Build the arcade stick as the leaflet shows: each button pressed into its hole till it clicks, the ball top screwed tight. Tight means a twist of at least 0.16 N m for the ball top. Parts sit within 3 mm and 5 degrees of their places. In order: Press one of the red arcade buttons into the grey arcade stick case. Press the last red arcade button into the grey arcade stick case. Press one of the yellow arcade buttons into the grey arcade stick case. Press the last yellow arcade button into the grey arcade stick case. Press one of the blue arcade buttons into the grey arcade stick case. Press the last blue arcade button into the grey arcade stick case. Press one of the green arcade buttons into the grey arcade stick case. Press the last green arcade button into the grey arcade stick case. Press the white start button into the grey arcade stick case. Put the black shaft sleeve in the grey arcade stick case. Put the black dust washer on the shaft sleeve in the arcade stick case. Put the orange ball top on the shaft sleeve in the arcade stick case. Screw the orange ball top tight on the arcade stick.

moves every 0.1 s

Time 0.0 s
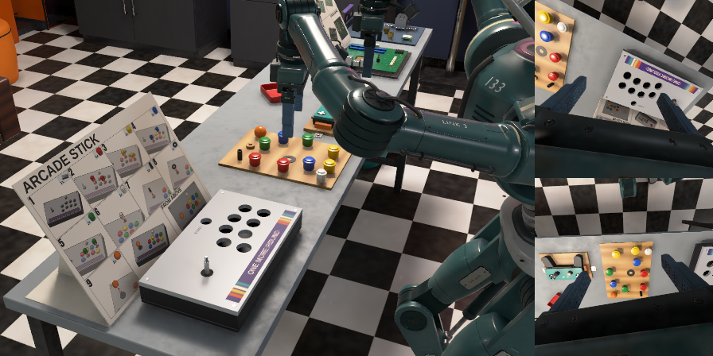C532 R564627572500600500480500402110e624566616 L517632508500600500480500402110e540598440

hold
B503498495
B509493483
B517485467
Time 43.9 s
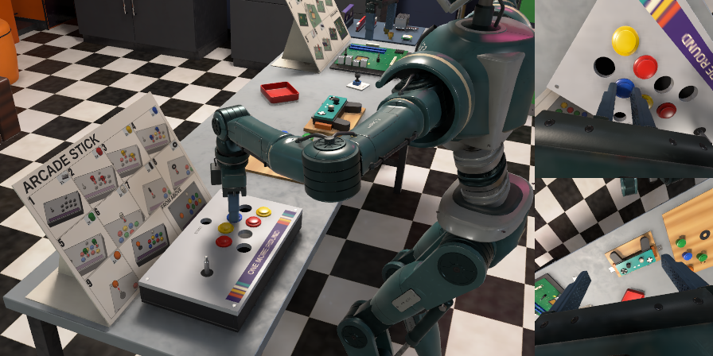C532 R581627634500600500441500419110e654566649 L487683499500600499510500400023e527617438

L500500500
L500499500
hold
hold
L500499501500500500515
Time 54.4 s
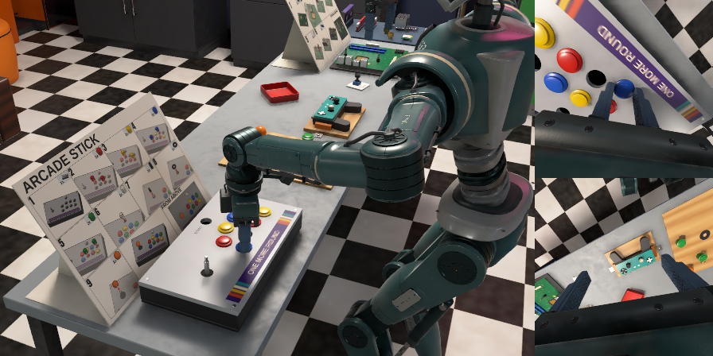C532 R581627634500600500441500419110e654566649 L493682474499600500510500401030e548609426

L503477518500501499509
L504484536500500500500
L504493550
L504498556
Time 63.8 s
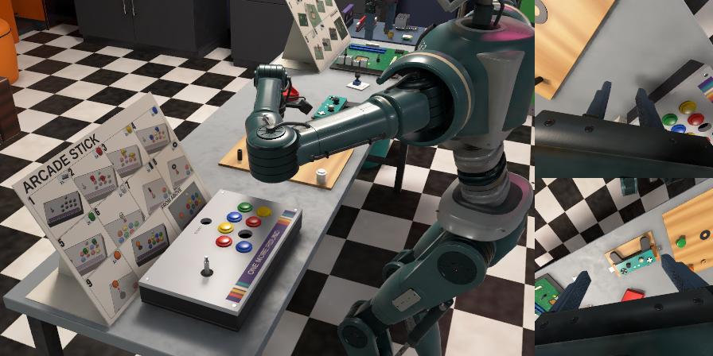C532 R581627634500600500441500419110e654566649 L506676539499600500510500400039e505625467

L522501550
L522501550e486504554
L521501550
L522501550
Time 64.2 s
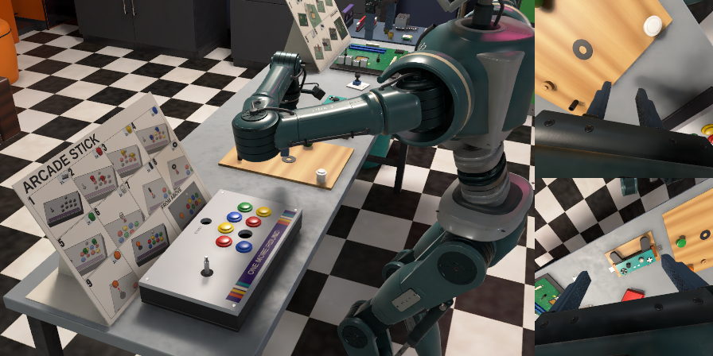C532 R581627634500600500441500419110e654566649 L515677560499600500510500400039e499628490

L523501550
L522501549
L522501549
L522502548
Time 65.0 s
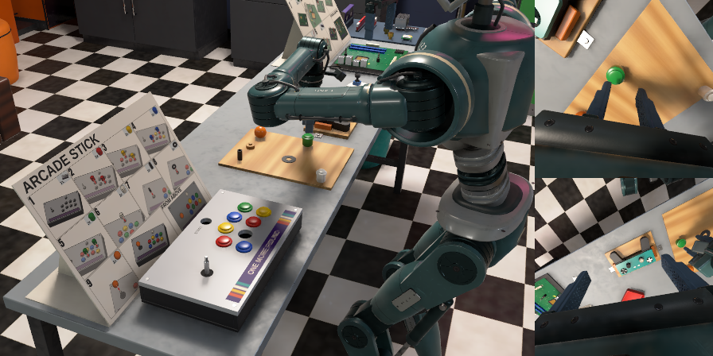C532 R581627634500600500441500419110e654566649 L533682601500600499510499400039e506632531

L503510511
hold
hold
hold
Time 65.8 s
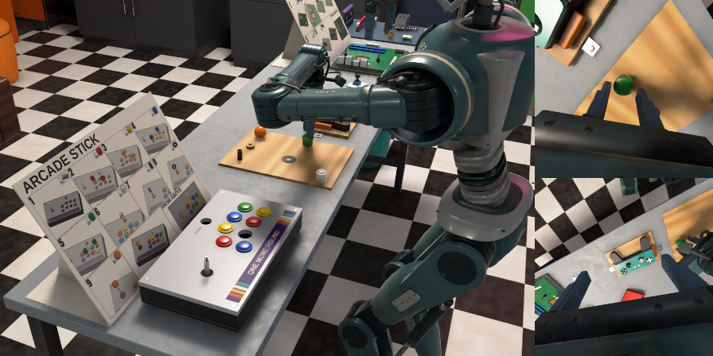C532 R581627634500600500441500419110e654566649 L534687604500600500510500400039e508634533

L499510500
hold
L499502500
hold
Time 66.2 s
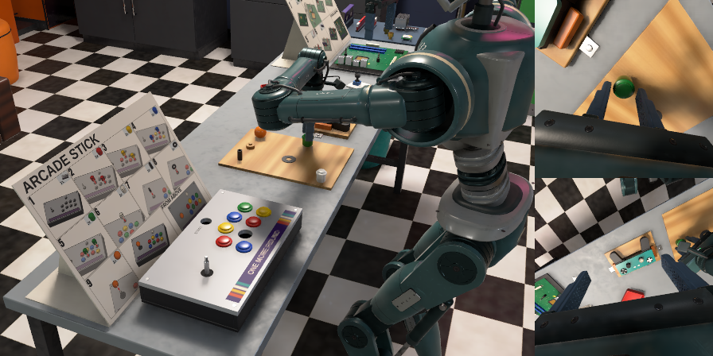C532 R581627634500600500441500419110e654566649 L534690604500600500510500400039e508635533

L500500500500500500461
hold
hold
hold
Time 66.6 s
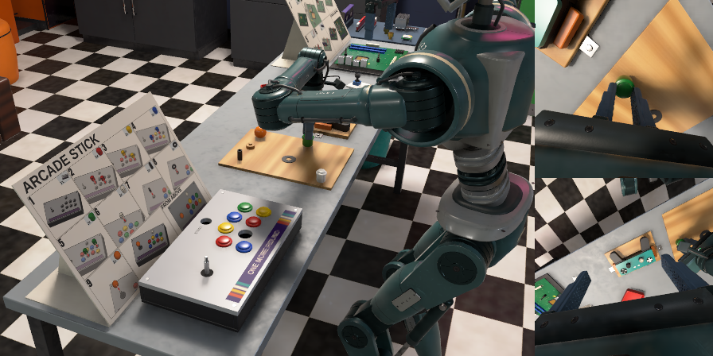C532 R581627634500600500441500419110e654566649 L533689604499600500510500400023e508635533

hold
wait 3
L500487501
L499473499
L496461491
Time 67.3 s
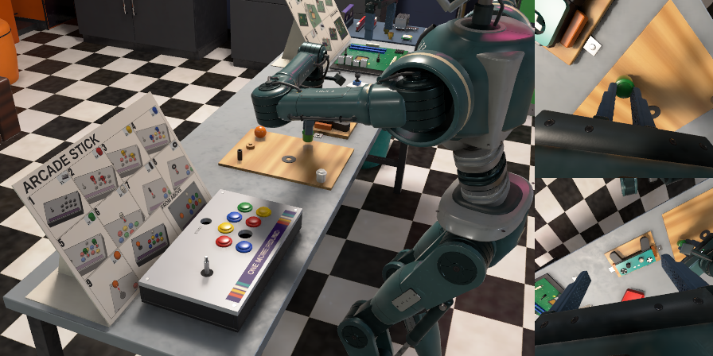C532 R581627634500600500441500419110e654566649 L533684604500600500510500400023e507632533

L492460478
L487472464
L484488453
L482498447499500499500
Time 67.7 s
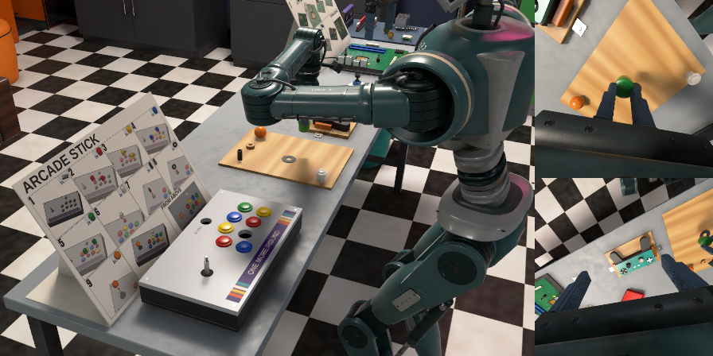C532 R581627634500600500441500419110e654566649 L529673590499600500510501400023e501627520

L482500445
L482501445
L483501446
L483501446
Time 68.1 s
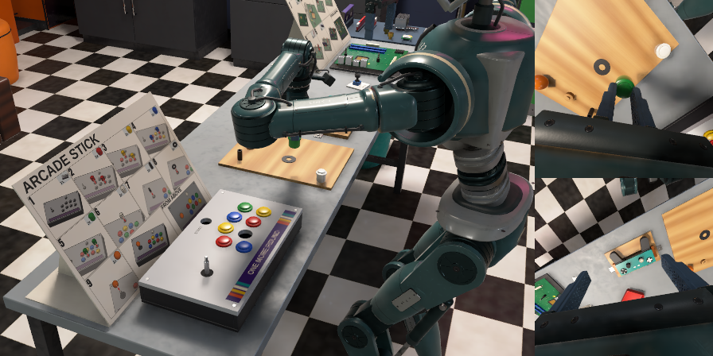C532 R581627634500600500441500419110e654566649 L521672568500600500510500400023e498627496

L483499446
L482499446
L482499446
L482500446
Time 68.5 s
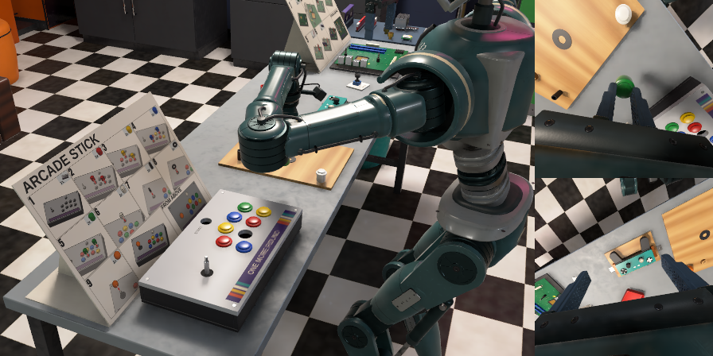C532 R581627634500600500441500419110e654566649 L514672545500600500510500400023e503625471

L482500447
L481500447
L481500446
L482501446
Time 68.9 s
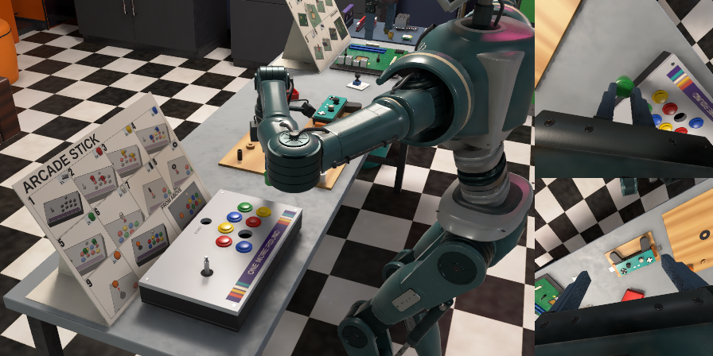C532 R581627634500600500441500419110e654566649 L506672523500600500510500400023e516620448

L483501446
L482501446
L482501447
L483500451
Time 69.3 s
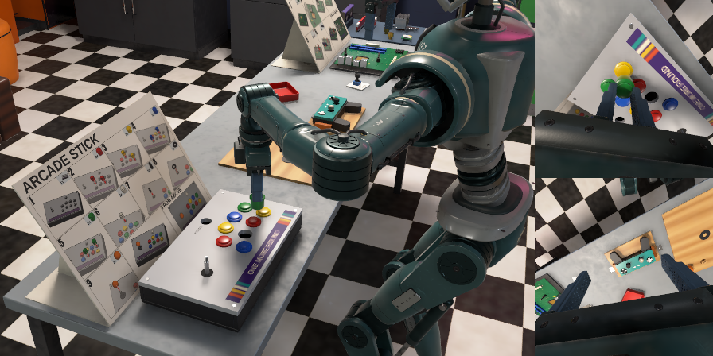C532 R581627634500600500441500419110e654566649 L498672500500600500510500400023e533613434

L485501457e527493484
L489504468
L494507480
L498506490
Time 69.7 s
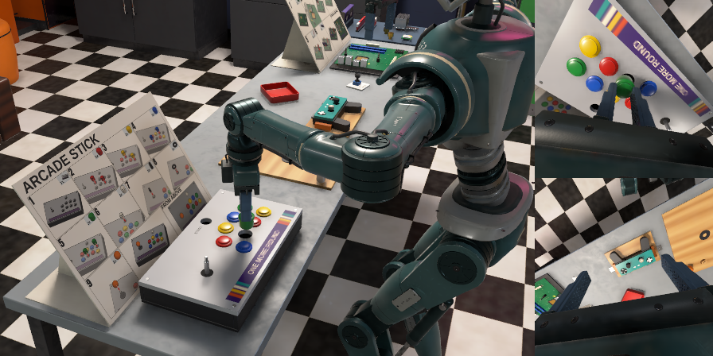C532 R581627634500600500441500419110e654566649 L494674487500600500510500400023e541611429

hold
hold
L500500501
hold
hold
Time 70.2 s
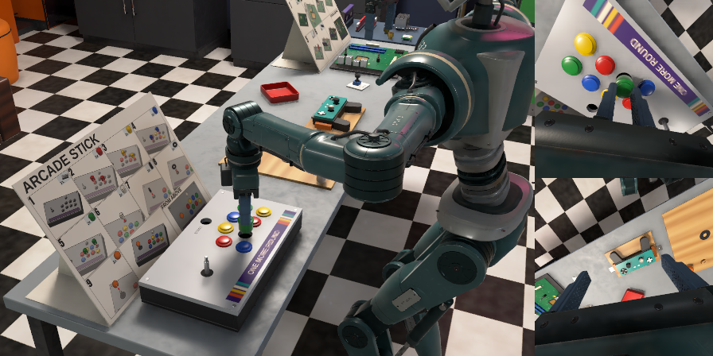C532 R581627634500600500441500419110e654566649 L493675485500600500510500400023e541611429

L499504500
L499508501
L500510501
L500510501
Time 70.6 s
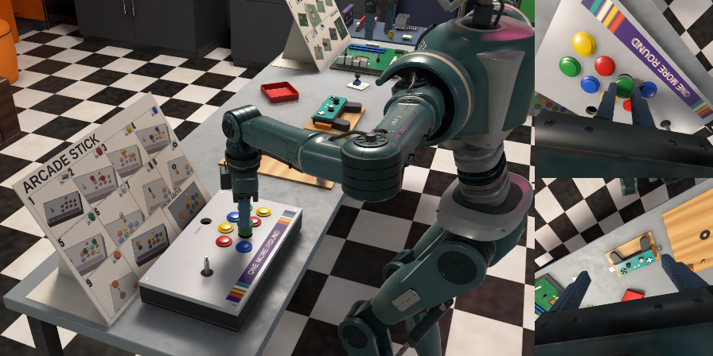C532 R581627634500600500441500419110e654566649 L493677486500600500510500400023e541611429

L500512500
L500515500
L500516500
L500513500
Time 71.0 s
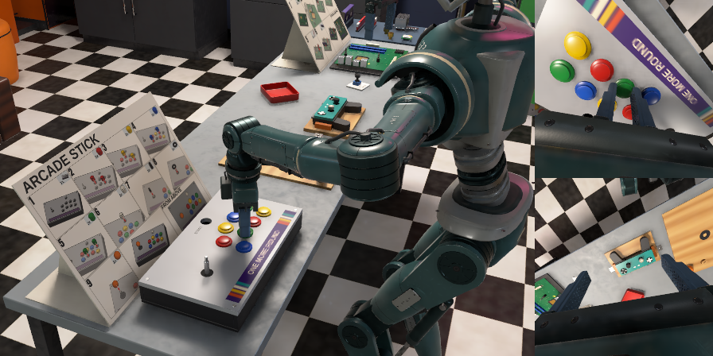C532 R581627634500600500441500419110e654566649 L493683486500600500510500400023e540611430

L500505500
L500501501
hold
hold
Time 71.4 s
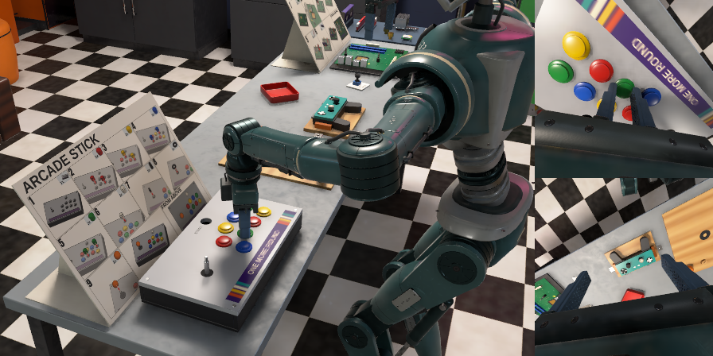C532 R581627634500600500441500419110e654566649 L493683485500600500510500400023e540611430

hold
L500500500
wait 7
L500500500500500500515
L500500500500500500507
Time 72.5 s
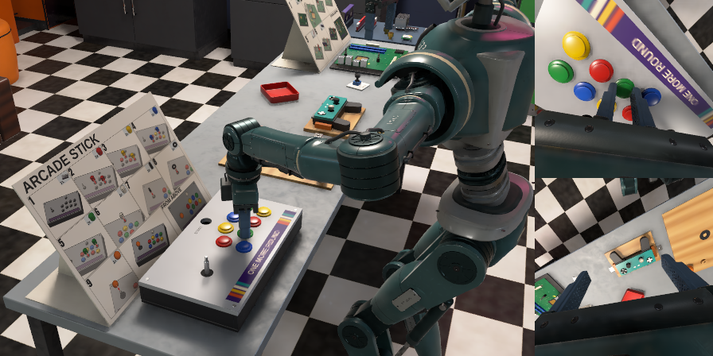C532 R581627634500600500441500419110e654566649 L493683485500600500510500400026e540611430

hold
hold
L500497501
L502487504
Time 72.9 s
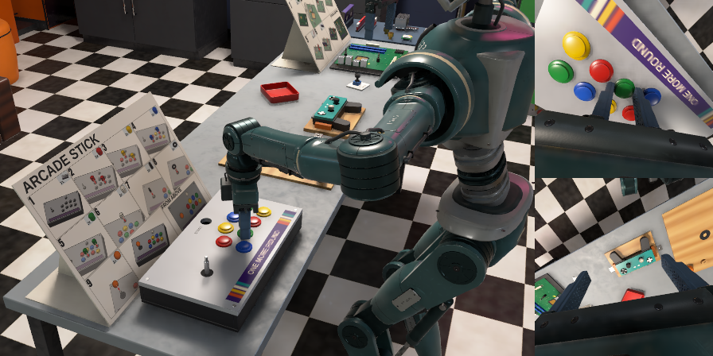C532 R581627634500600500441500419110e654566649 L493683486500600500510500400030e540611430

L507479512500500500503
L517481526
L525489540
L529497546
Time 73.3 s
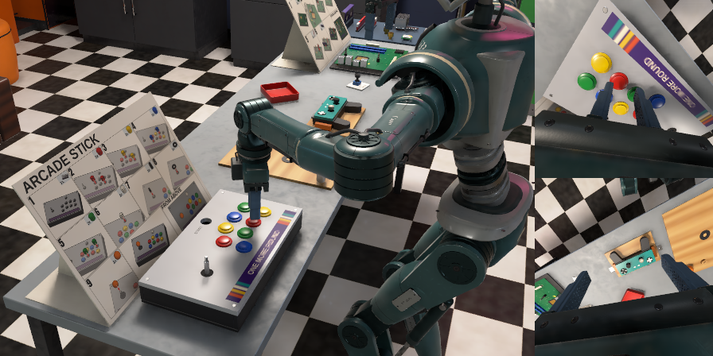C532 R581627634500600500441500419110e654566649 L499676496500600500510500400033e537612431

L530500547
L529502548
L529502548
L529502547
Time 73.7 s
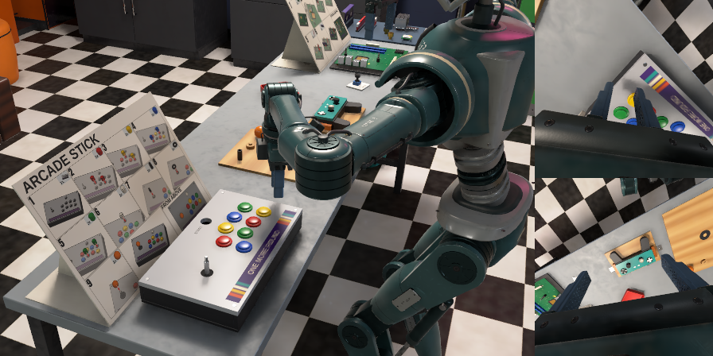C532 R581627634500600500441500419110e654566649 L512676515500600499510499400033e523618441

L530502547e462517542
L530503548e462516551
L530503549
L530502550
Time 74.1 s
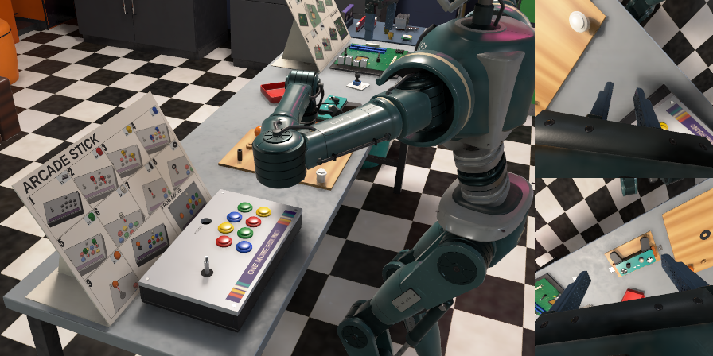C532 R581627634500600500441500419110e654566649 L524677535500600499509499400033e507625463

L531502549
L529509543
L525516535
L518518524
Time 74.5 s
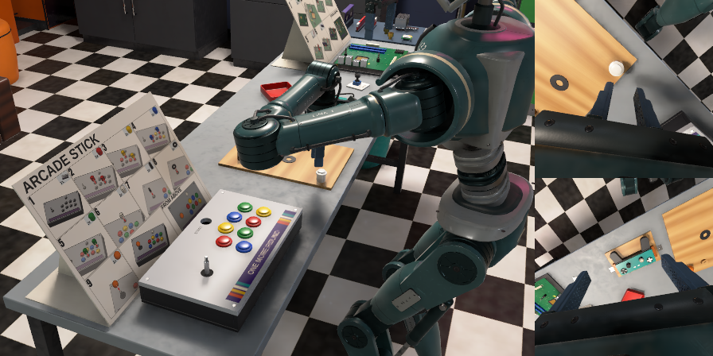C532 R581627634500600500441500419110e654566649 L536681553500600499510499400033e500632488

L511514514
L504508506
hold
L500500500
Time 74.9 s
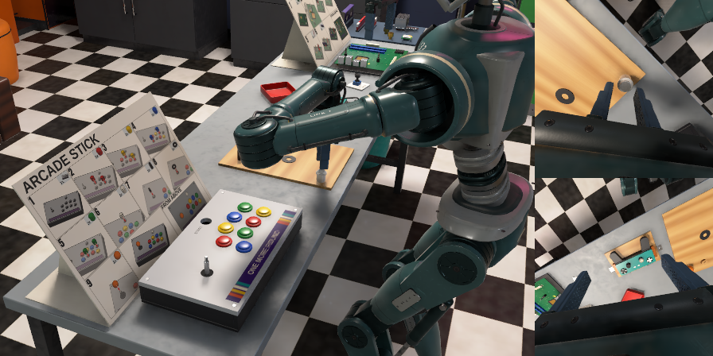C532 R581627634500600500441500419110e654566649 L539684557500600500510500400033e500635493

hold
L500501499
L499507498
L499512497
L500512497
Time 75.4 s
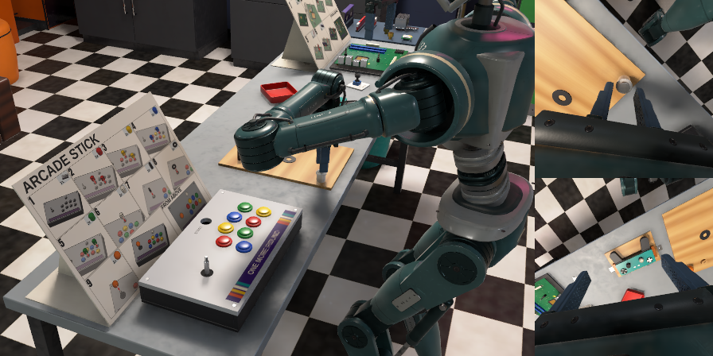C532 R581627634500600500441500419110e654566649 L539687556500600500510500400033e500636492

L500509498
L500505499
L499502500
hold
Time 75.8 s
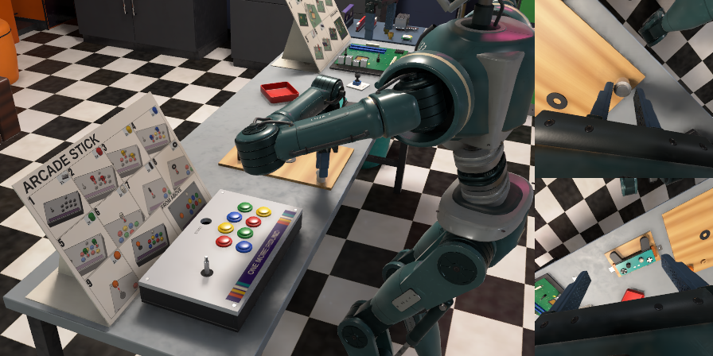C532 R581627634500600500441500419110e654566649 L539689556500600500510500400033e501638491

L500500500
L500500500500500500467
hold
hold
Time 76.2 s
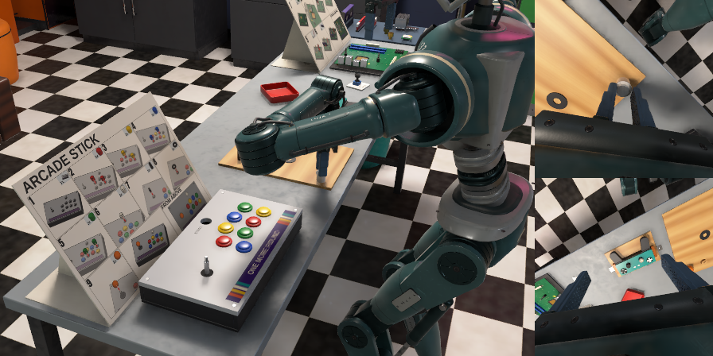C532 R581627634500600500441500419110e654566649 L539690556500600500510500400019e501638491

hold
hold
hold
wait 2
L500487500
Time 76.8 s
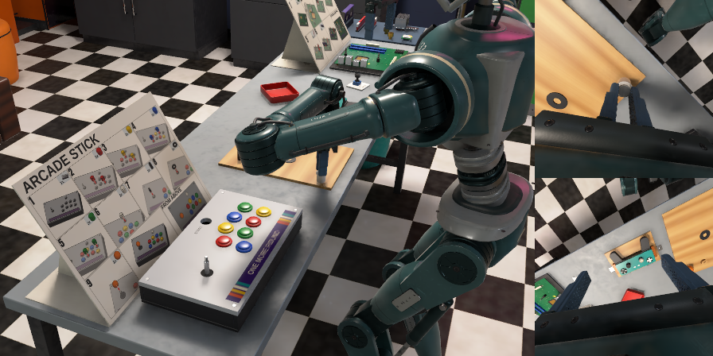C532 R581627634500600500441500419110e654566649 L539689556500600500510500400017e501638491

L498472499
L491462493
L484462484
L473474474
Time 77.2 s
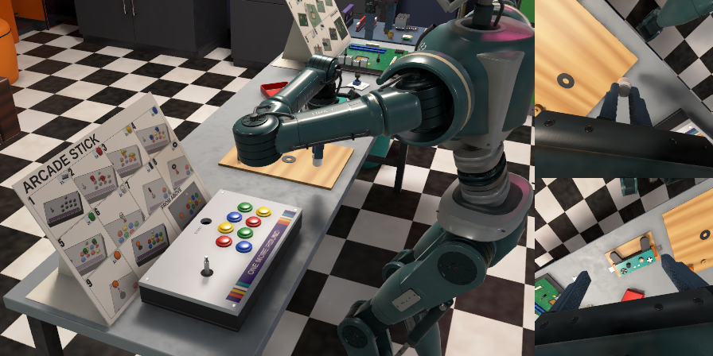C532 R581627634500600500441500419110e654566649 L534674552500600500510500400017e500630487

L464488466
L459496462
L458498462
L458498463
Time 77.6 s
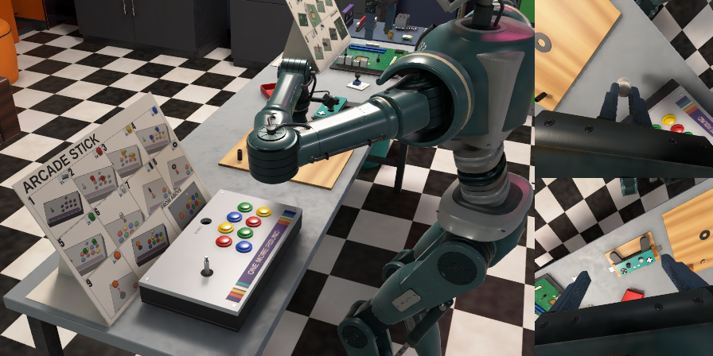C532 R581627634500600500441500419110e654566649 L517672536500600500510500400017e506625464

L458499463
L458500462
L458501462
L458501462
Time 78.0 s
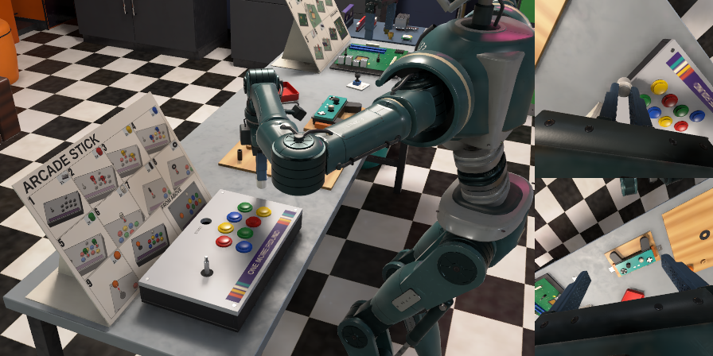C532 R581627634500600500441500419110e654566649 L499672520501600500510500400017e516621449

L458501463
L457500462
L457500462
L460500464
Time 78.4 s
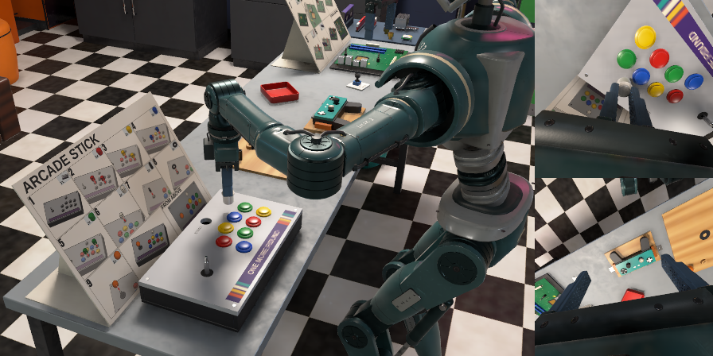C532 R581627634500600500441500419110e654566649 L481672505501600500510500400017e522618442

L465501467
L475504477
L485507487
L494506495
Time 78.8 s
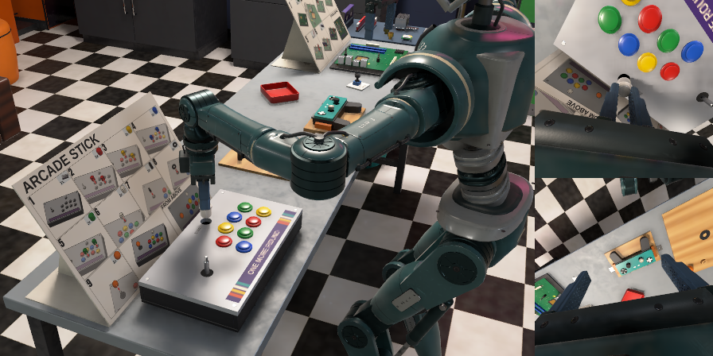C532 R581627634500600500441500419110e654566649 L472674496500600500510500400017e523618441

hold
hold
hold
L500504501
L501508501
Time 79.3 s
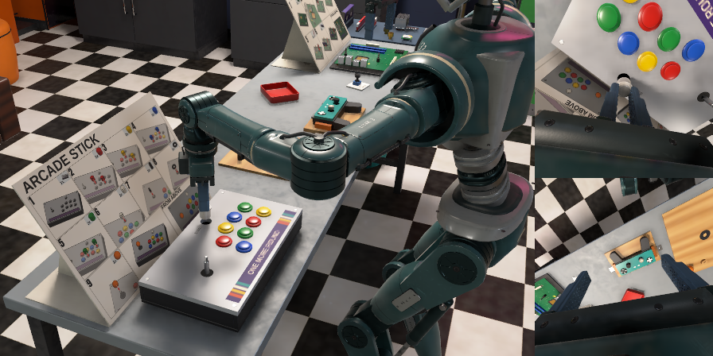C532 R581627634500600500441500419110e654566649 L472675496500600500510500400017e523618441

L501510501
L501509501
L501512501
L501515501
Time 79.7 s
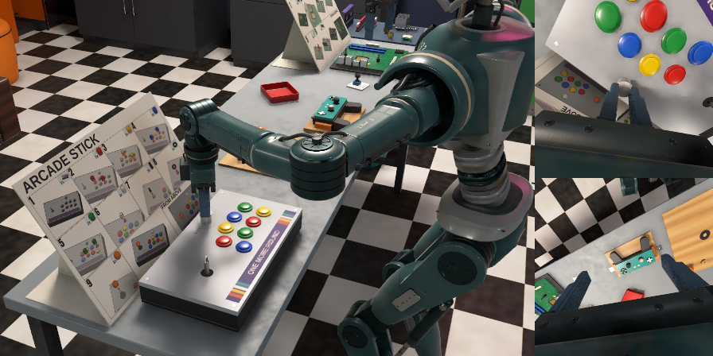C532 R581627634500600500441500419110e654566649 L472679496500600500510500400017e523618441

L501516501
L501514501
L501505501
L501501501
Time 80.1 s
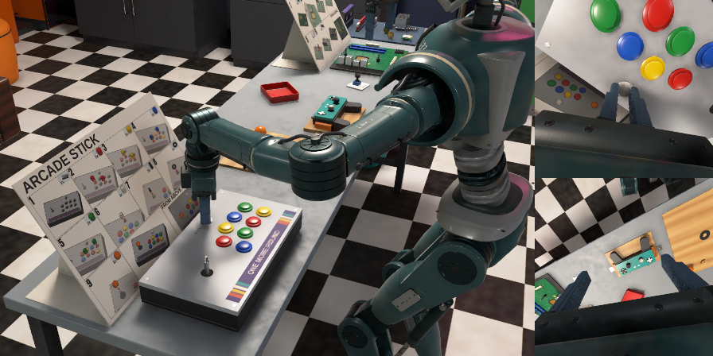C532 R581627634500600500441500419110e654566649 L472683496499600500510500400017e522619442

L501500501
hold
hold
L501500501500500500515
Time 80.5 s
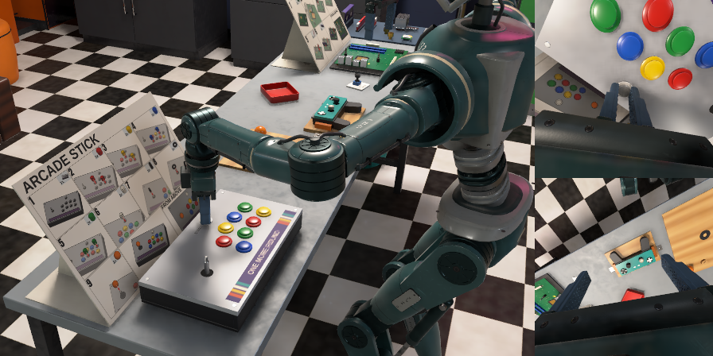C532 R581627634500600500441500419110e654566649 L472683496500600499510500400018e522619442

L501500501500500500507
hold
hold
hold
hold
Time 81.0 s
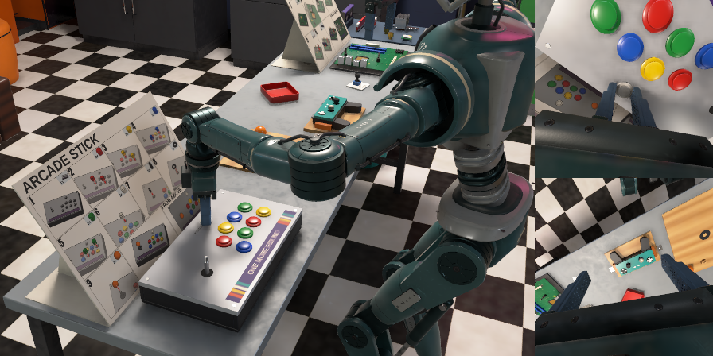C532 R581627634500600500441500419110e654566649 L473683496500600499510499400024e523619442

L500493503
L501481507
L503477521500500500504
L507485539e482504517
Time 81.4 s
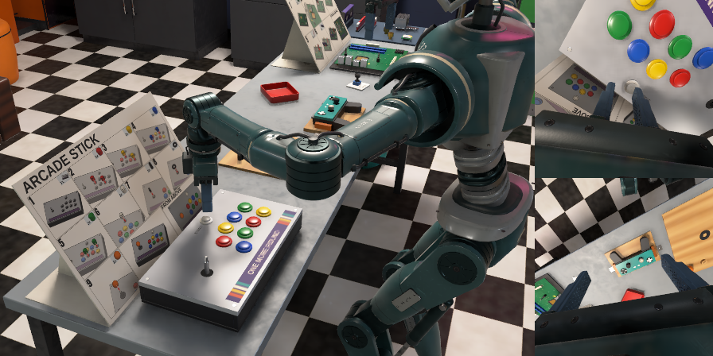C532 R581627634500600500441500419110e654566649 L473677500500600500510500400028e521619443

L509494552e475505527
L508498556
L509500556
L510501557
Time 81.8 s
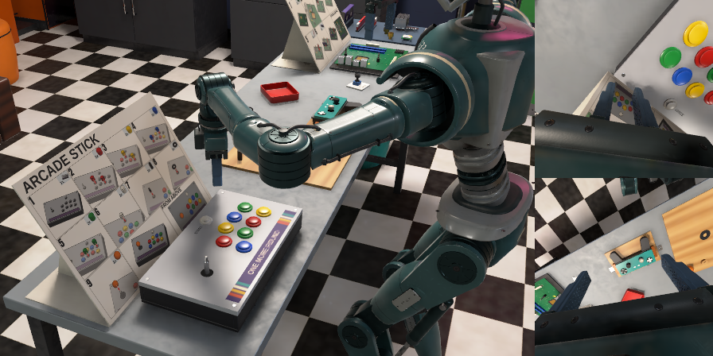C532 R581627634500600500441500419110e654566649 L478675526500600499510499400028e510622456

L510501557
L509502559
L509502558
L510503557
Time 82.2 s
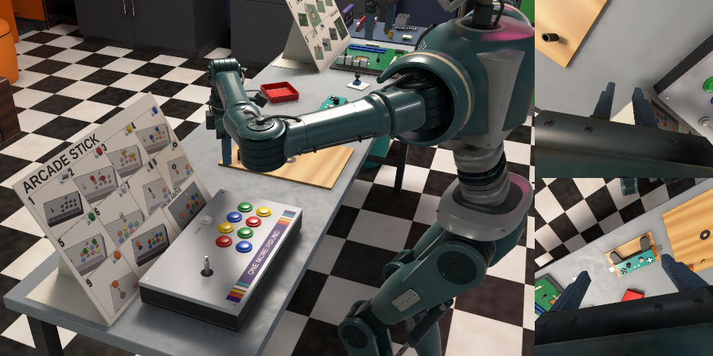C532 R581627634500600500441500419110e654566649 L482676550500600499510499400028e502626476

L511504557
L510505557
L509509555
L507517549
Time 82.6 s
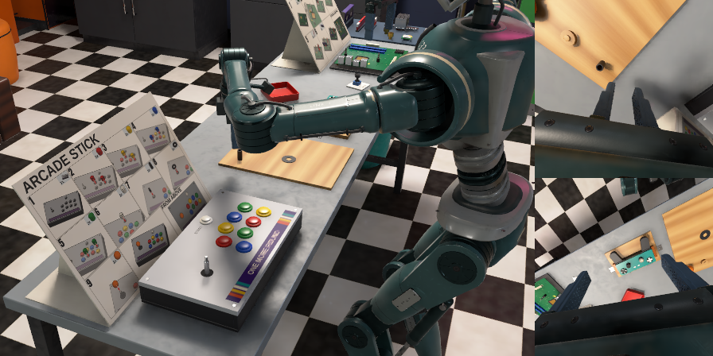C532 R581627634500600500441500419110e654566649 L485678571500600499510499400028e499629498

L505521537
L504519523
L502512511
L501505504
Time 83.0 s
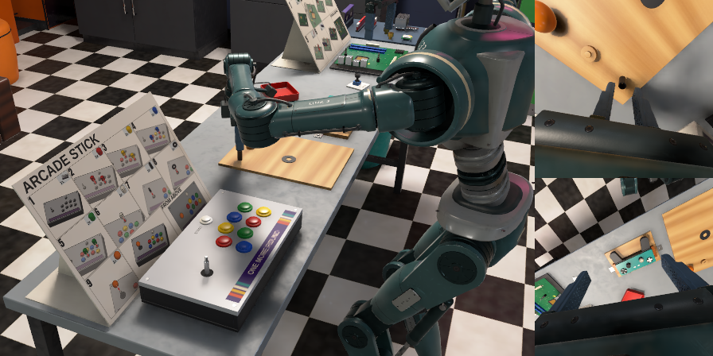C532 R581627634500600500441500419110e654566649 L487686582500600499510499400028e500632509

hold
hold
L500505500
L500510500
L500513501
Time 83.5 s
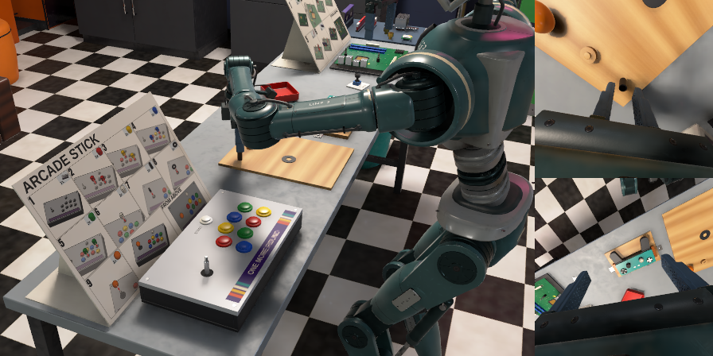C532 R581627634500600500441500419110e654566649 L487687582500600499510499400028e500633509

L500512501
L500510501
L500507501
hold
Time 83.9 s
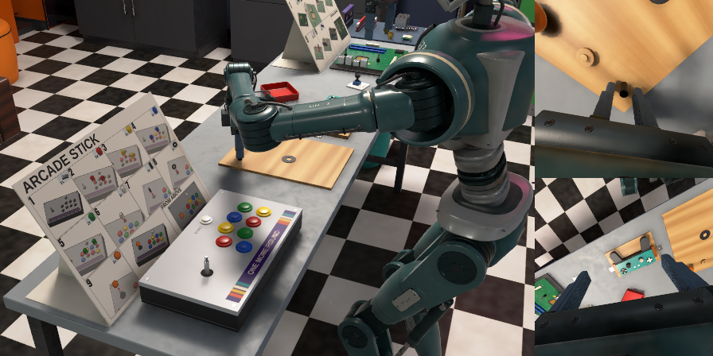C532 R581627634500600500441500419110e654566649 L487692583500600499510499400028e501635509

L501501500
L500500500501500500472
L500500500
L500500500500500500500
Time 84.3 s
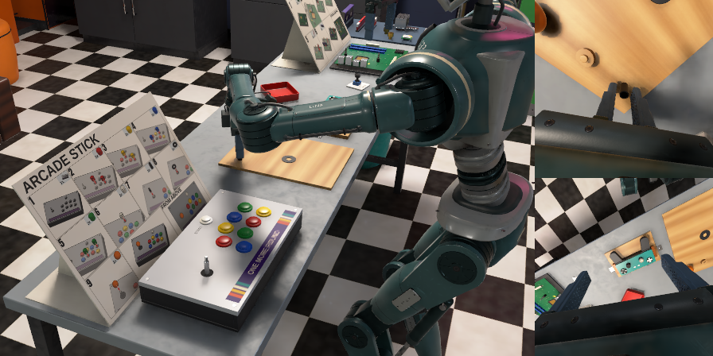C532 R581627634500600500441500419110e654566649 L487692583500600500510500400019e501635509

hold
hold
hold
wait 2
L500487500
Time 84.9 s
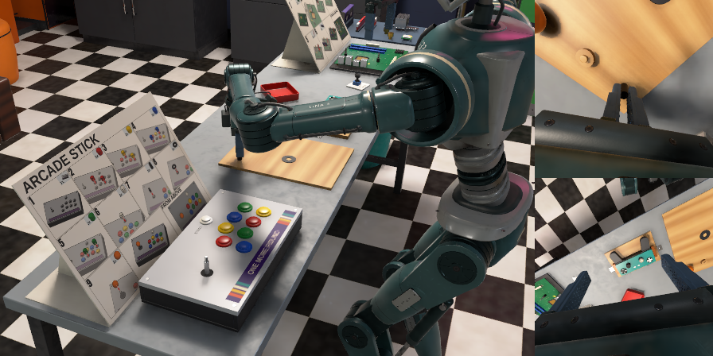C532 R581627634500600500441500419110e654566649 L487692583500600500510500400011e501635509

L500473499
L499458494
L499453487
L498460473
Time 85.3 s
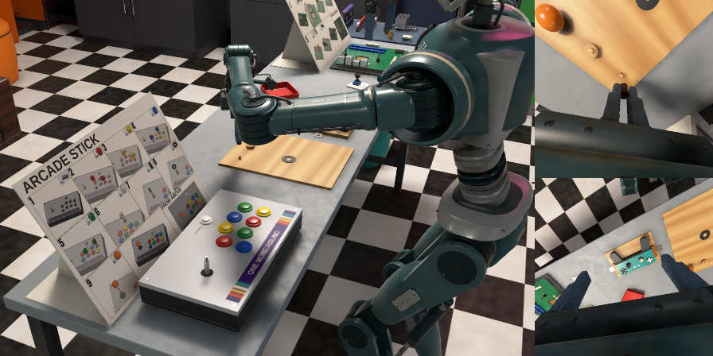C532 R581627634500600500441500419110e654566649 L487677580499600500510500400011e499628506

L496474458
L496487449
L497493446
L496497445
